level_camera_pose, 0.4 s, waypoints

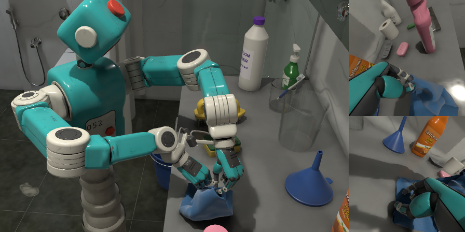R 73 622 603, 22 93 29, 81 -1 -59, 10, tips 10 17 82, 10 45 82, 4 29 49, -6 27 44, -14 26 40. L 91 528 488, -32 95 -3, -63 -18 75, 0, tips 8 -26 81, 11 -36 82, 4 -30 42, -6 -28 37, -14 -28 34. Camera 654, 0 58 82, 100 -1 0
R518655401522593529581499441010t500500500i500500500m500500500r500500500l500500500 L523632372468595497437482575000t500500500i500500500m500500500r500500500l500500500

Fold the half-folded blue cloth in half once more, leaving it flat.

R525656400511595531595499468017t500495500i500505500m500500499r500500499l501500500 L523632371t504487495i501510496
